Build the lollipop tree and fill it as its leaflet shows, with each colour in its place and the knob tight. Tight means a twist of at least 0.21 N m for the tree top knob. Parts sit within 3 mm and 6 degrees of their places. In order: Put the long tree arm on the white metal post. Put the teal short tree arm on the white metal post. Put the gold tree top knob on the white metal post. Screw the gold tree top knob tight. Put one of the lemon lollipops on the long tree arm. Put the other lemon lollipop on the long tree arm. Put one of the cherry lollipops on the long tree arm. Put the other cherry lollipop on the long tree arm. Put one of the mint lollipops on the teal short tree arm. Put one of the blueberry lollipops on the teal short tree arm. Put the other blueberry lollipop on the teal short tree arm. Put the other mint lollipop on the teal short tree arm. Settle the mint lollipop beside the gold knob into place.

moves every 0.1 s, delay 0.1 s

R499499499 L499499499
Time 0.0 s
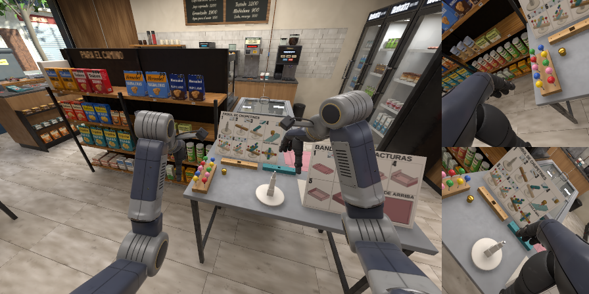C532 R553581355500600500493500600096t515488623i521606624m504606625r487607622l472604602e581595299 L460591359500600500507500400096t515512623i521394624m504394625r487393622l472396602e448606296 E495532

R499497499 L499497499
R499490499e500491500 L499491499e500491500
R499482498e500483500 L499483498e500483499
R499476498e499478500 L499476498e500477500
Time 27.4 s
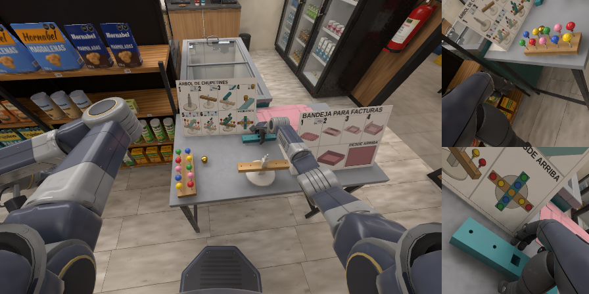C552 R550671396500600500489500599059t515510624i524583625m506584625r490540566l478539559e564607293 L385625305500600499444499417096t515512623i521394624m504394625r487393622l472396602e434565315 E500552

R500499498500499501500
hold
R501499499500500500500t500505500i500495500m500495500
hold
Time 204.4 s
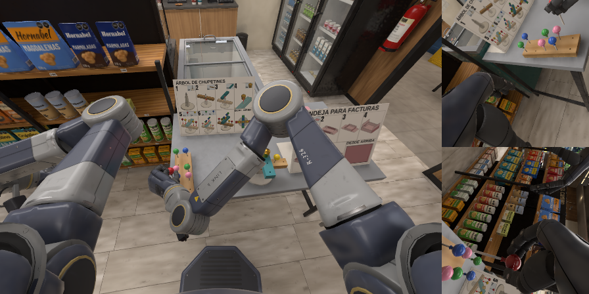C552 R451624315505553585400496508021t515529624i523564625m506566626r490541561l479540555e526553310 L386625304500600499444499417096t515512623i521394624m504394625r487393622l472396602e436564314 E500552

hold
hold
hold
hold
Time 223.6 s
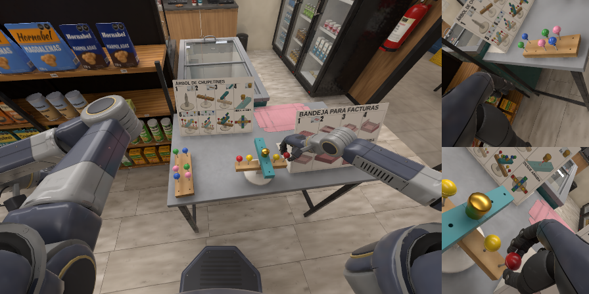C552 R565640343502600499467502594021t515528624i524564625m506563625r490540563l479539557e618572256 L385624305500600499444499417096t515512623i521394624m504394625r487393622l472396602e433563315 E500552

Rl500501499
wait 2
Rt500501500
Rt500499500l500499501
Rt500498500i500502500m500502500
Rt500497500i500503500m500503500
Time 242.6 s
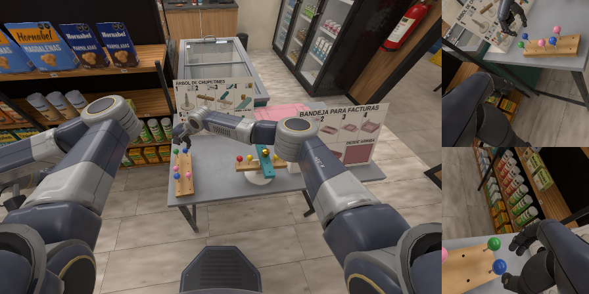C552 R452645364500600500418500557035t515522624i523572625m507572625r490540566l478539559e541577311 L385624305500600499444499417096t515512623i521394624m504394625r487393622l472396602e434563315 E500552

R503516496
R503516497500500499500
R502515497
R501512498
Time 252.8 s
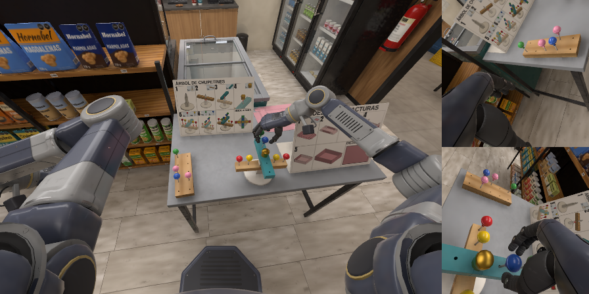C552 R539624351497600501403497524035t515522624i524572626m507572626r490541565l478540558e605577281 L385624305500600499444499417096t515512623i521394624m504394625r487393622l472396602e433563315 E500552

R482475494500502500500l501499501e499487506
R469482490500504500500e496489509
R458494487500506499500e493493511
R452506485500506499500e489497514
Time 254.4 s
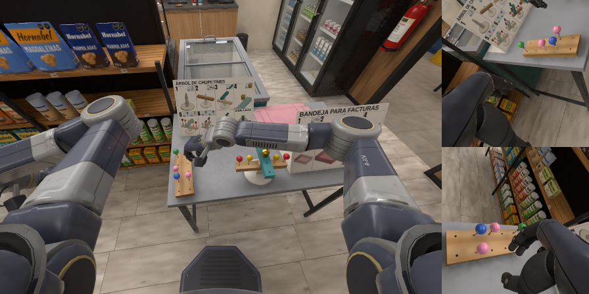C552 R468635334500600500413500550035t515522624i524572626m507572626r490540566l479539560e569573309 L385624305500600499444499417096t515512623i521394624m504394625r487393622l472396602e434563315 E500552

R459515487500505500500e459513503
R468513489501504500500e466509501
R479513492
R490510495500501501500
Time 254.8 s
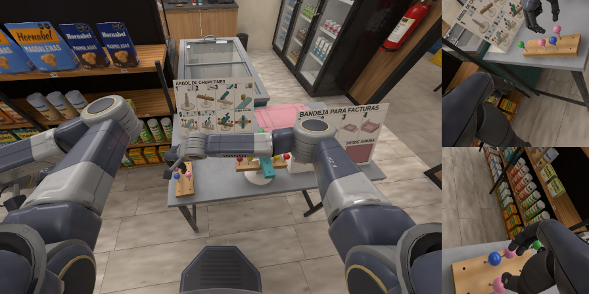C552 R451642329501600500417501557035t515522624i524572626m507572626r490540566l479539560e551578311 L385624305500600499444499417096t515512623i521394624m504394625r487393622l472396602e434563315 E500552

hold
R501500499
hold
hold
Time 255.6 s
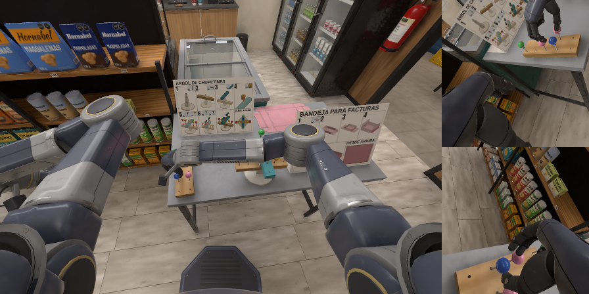C552 R448648328500600500418500557035t515522624i524572626m507572626r490540566l479539560e547581310 L385624305500600499444499417096t515512623i521394624m504394625r487393622l472396602e434563315 E500552

R502516500
R501513499e496504499
R501507499
hold
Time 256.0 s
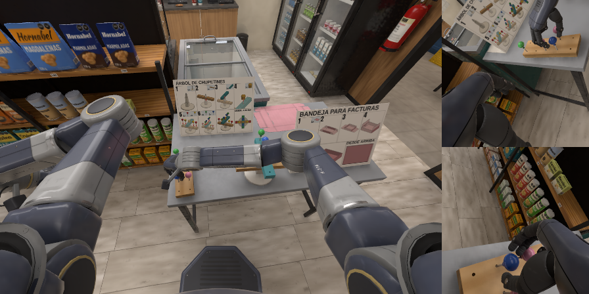C552 R448655328500600500418500557035t515522624i524572626m507572626r490540566l479539560e546585309 L385624305500600499444499417096t515512623i521394624m504394625r487393622l472396602e434563315 E500552

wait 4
R501499499
hold
hold
Rt500504500i500494500m500494500
hold
Rt500504500i500494500m500494500
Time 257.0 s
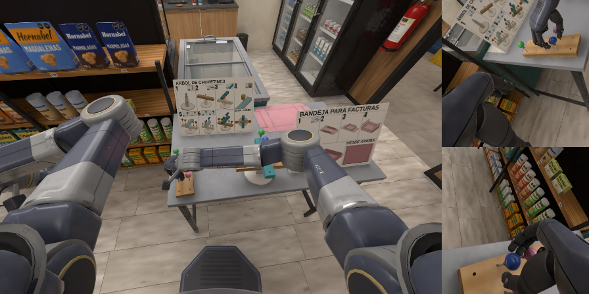C552 R448655328500600500418500557030t515524624i524569626m507569626r490540566l479539560e546585309 L385624305500600499444499417096t515512623i521394624m504394625r487393622l472396602e434563315 E500552

Rt500504501i500496500m500495500
Rt500504500
Rt500502499m500498499
Rr500501498l500501498
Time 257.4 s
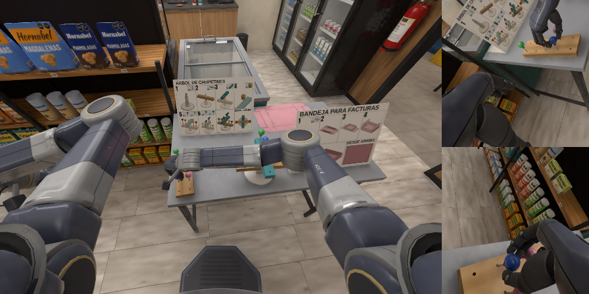C552 R448655328500600500418500557023t515527625i524565626m507565626r490540566l479539560e546585309 L385624305500600499444499417096t515512623i521394624m504394625r487393622l472396602e434563315 E500552

hold
Rr500500498
Rt500504500i499498500m500498500r500500498l500500499
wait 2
R500499498
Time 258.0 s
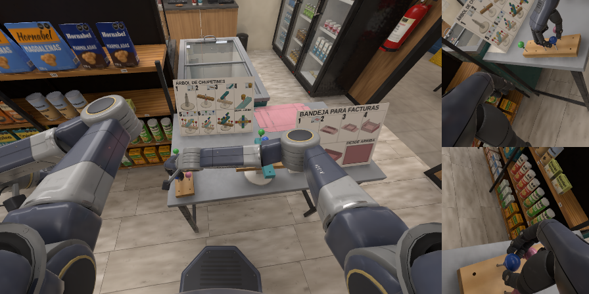C552 R448655328500600500418500557023t515526624i524564626m507564626r490541563l478540557e546585309 L385624305500600499444499417096t515512623i521394624m504394625r487393622l472396602e434563315 E500552

R499499497
R499499497
R500499497
R500497497
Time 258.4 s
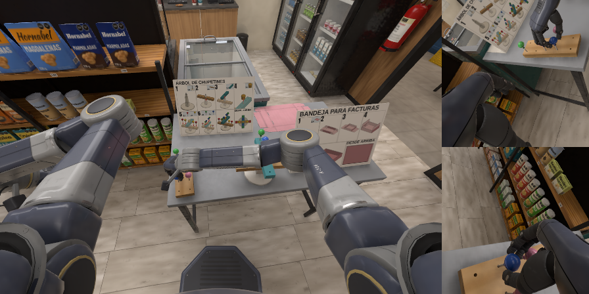C552 R447655328500600500418500557023t515526625i523564626m507564626r490541563l478540557e546585309 L385624305500600499444499417096t515512623i521394624m504394625r487393622l472396602e434563315 E500552

R501494498
R501490499
R501486499
R501480499
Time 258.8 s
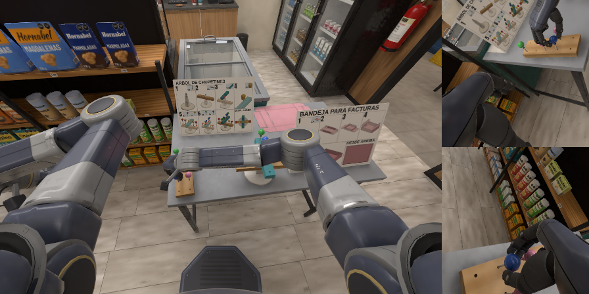C552 R447653327500600500418500557023t515526625i523564626m507564626r490541563l478540557e546584309 L385624305500600499444499417096t515512623i521394624m504394625r487393622l472396602e434563315 E500552

R502473498
R503468498e503482505
R502466498e501481505
R501470499e500484504
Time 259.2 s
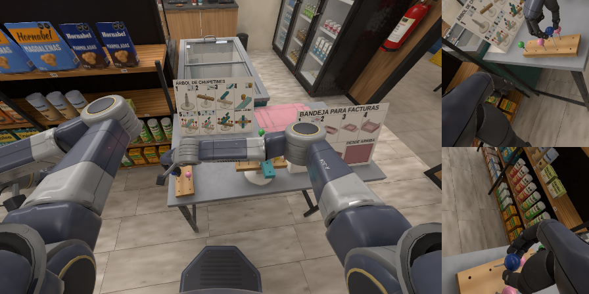C552 R448642327500600500418500557023t515526625i523564626m507564626r490541563l478540557e548579311 L385624305500600499444499417096t515512623i521394624m504394625r487393622l472396602e434563315 E500552

R500477499e499488503
R500486499
R500494499
R501498499
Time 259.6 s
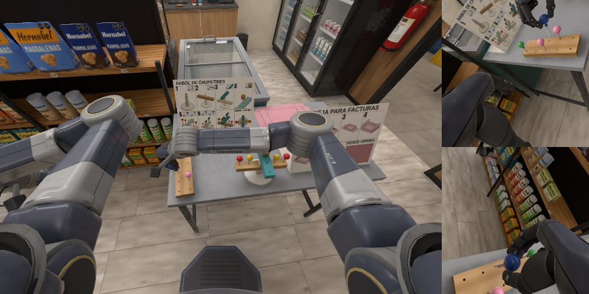C552 R447632327500600500418500557023t515526625i523564626m507564626r490541563l478540557e548573312 L385624305500600499444499417096t515512623i521394624m504394625r487393622l472396602e434563315 E500552

hold
hold
R510498500500499499500
R520496500500497499500
R532494501500496500500
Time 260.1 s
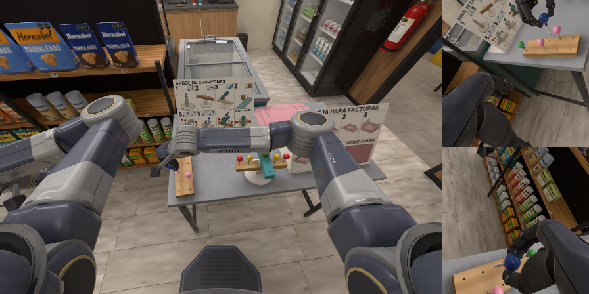C552 R449632327501600500418500557023t515526625i523564626m507564626r490541563l478540557e549573312 L385624305500600499444499417096t515512623i521394624m504394625r487393622l472396602e434563315 E500552

R541492501500495500500e540493496
R548490502500494500500e546492492
R551488503500493499500e548492488
R552489503500493499500e548492484
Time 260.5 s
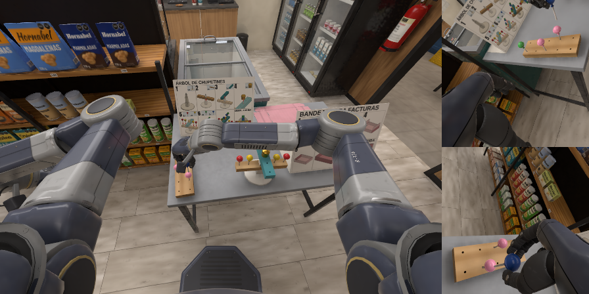C552 R465628328501600501414500551022t515526625i523564626m507564626r490541563l478540557e566571310 L385624305500600499444499417096t515512623i521394624m504394625r487393622l472396602e434563315 E500552

R551490502500493499500e547494480
R550490502499493499500e544495477
R550489502499494499500e540495475
R551489502500494499500e538497472
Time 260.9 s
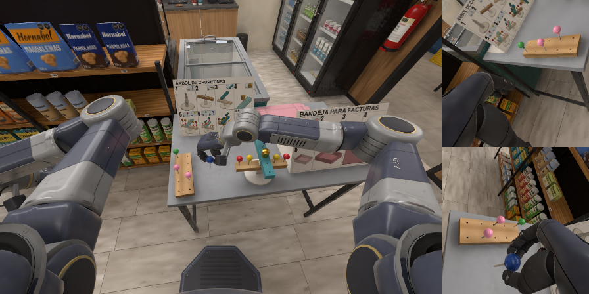C552 R487624329502600501409501541022t515526625i523564626m507564626r490541563l478540557e587568301 L385624305500600499444499417096t515512623i521394624m504394625r487393622l472396602e434563315 E500552

R552489501500493499500e536499469
R552489501499493499500e531501469
R551489502499493499500e526502470
R551489502500494499500e523501470
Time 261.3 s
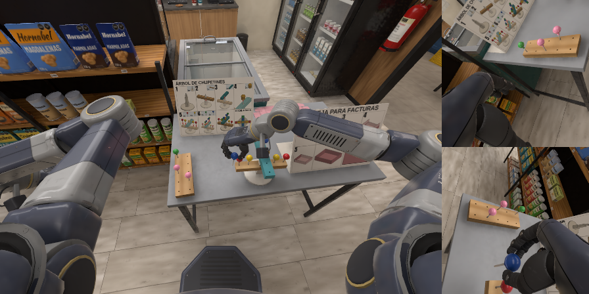C552 R510619330503600501405502532022t515526625i523564626m507564626r490541563l478540557e603567287 L385624305500600499444499417096t515512623i521394624m504394625r487393622l472396602e433563315 E500552

R551489502500494499500e520501471
R548490502499494499500e515504475
R542492502499494499500e510503481
R531498501500496499500e505501489
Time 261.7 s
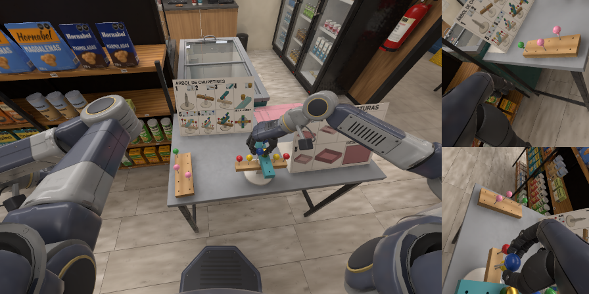C552 R531615331503600501403503523022t515526625i523564626m507564626r490541563l478540557e612568274 L385624305500600499444499417096t515512623i521394624m504394625r487393622l472396602e433563315 E500552

R520502501500497499500e504502492
R509502500
hold
R500500499
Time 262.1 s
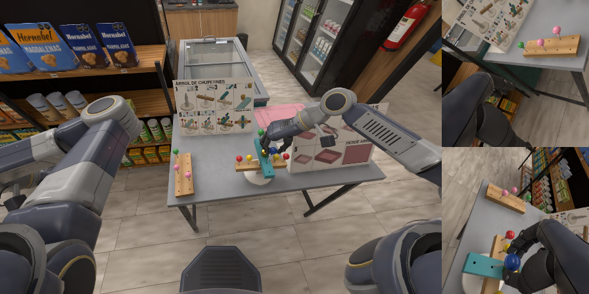C552 R541615331504600501402503518022t515526625i523564626m507564626r490541563l478540557e614569269 L385624305500600499444499417096t515512623i521394624m504394625r487393622l472396602e433563315 E500552

hold
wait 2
R499500499
hold
hold
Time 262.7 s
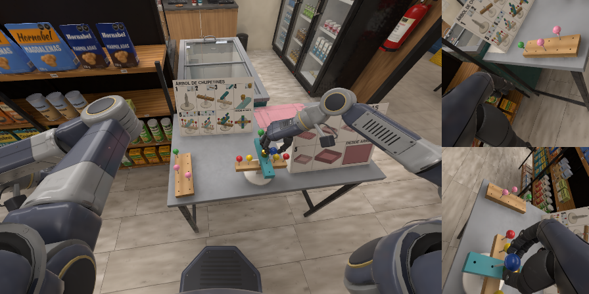C552 R541615332504600501402504518022t515526625i523564626m507564626r490541563l478540557e614569270 L385624305500600499444499417096t515512623i521394624m504394625r487393622l472396602e433563315 E500552

hold
R498501498500500499500
R497503498501500497500
R497506498
R498507498500500499500
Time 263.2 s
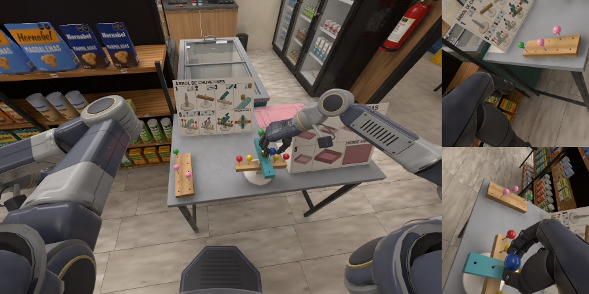C552 R540616331506600502402506518022t515526625i523564626m507564626r490541563l478540557e613569270 L385624305500600499444499417096t515512623i521394624m504394625r487393622l472396602e433563315 E500552

R499505498
hold
hold
hold
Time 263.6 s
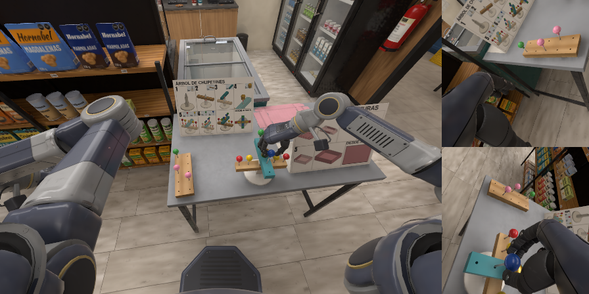C552 R540618331507600502402507518022t515526625i523564626m507564626r490541563l478540557e613570271 L385624305500600499444499417096t515512623i521394624m504394625r487393622l472396602e433563315 E500552

R500500500
R500501501
R500502501
R500503500
hold
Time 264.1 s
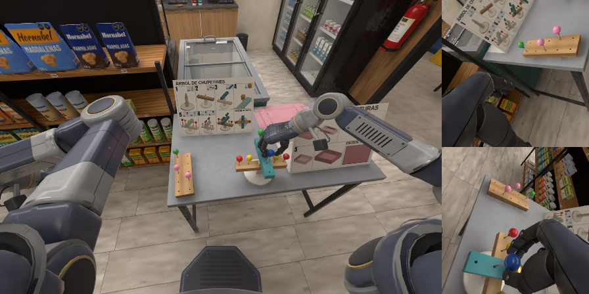C552 R540619332507600501402507518022t515526625i523564626m507564626r490541563l478540557e613570271 L385624305500600499444499417096t515512623i521394624m504394625r487393622l472396602e433563315 E500552

hold
hold
R500501499
R500502499
R500504499
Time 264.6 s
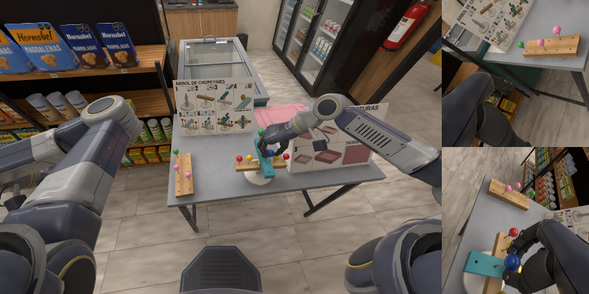C552 R540620332507600501402507518022t515526625i523564626m507564626r490541563l478540557e613571271 L385624305500600499444499417096t515512623i521394624m504394625r487393622l472396602e433563315 E500552

R500506499
R500509499
R500510499e499502501
R499506499
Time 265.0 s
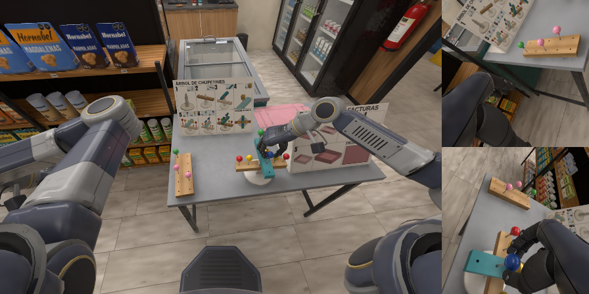C552 R540622332507600502402507519022t515526625i523564626m507564626r490541563l478540557e613572271 L385624305500600499444499417096t515512623i521394624m504394625r487393622l472396602e433563315 E500552

R498502499
hold
hold
hold
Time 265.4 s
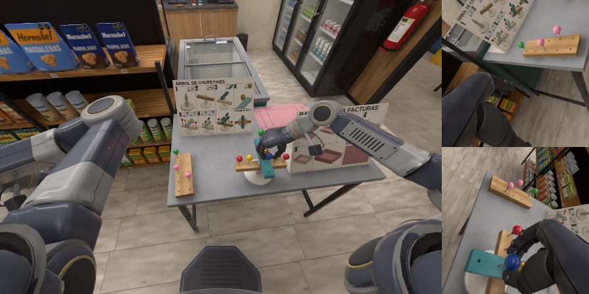C552 R540624332507600502402507519022t515526625i523564626m507564626r490541563l478540557e612572271 L385624305500600499444499417096t515512623i521394624m504394625r487393622l472396602e433564315 E500552

Rt500501500i500499500m500499500
Rt501500500i500499500m500499500
Rt500499500i500502500m500502500
Rt500497500i500503500m500503500
Rt500496500i500505500m500505500
Rt500495500i500508500m500507500r500500501l500500501
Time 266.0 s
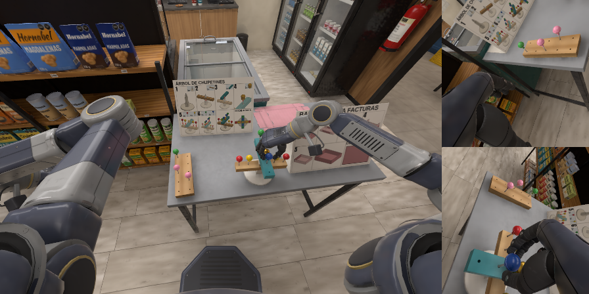C552 R540624332507600502402507518026t515525625i524565626m507566626r490541563l478540557e612572271 L385624305500600499444499417096t515512623i521394624m504394625r487393622l472396602e433564315 E500552

Rt500498499i500506499r500500502
Ri500503499m500503499l500500502
Rt500501500r500500502
hold
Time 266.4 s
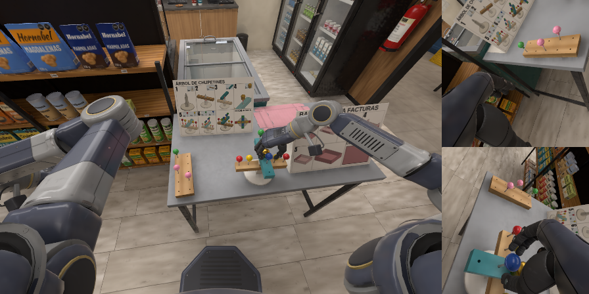C552 R540624332507600502402507518036t515521624i524572625m507572625r490541565l478540559e612573271 L385624305500600499444499417096t515512623i521394624m504394625r487393622l472396602e433564315 E500552

R499494499
R499486499
R494479500500501500500
R486475503500502500500
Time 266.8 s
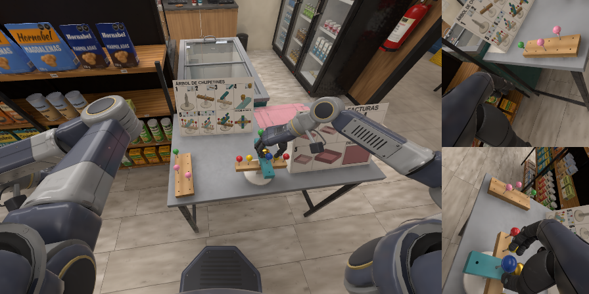C552 R539621332507600502402506519035t515522625i524572625m507572625r490541566l478540559e612571271 L385624305500600499444499417096t515512623i521394624m504394625r487393622l472396602e433563315 E500552

R474482507500504501500e490488521
R461494510500506501500e483491529
R454504512500506501500e478495533
R453510512501506501500e474500533
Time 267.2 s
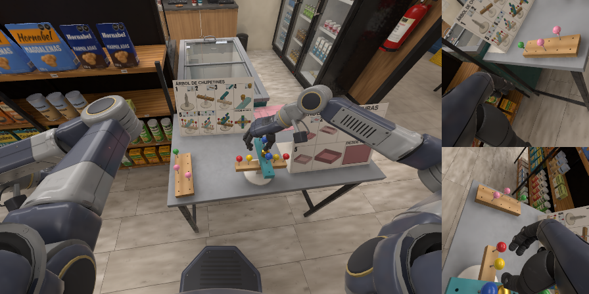C552 R526615336506600501403506525035t515522625i524572625m507572625r490541566l478540559e608567280 L385624305500600499444499417096t515512623i521394624m504394625r487393622l472396602e433564315 E500552

R453513512501506501500e471503532
R452514512500506501500e469503531
R453515512501506502500e466504529
R454516512501506502500e465505526
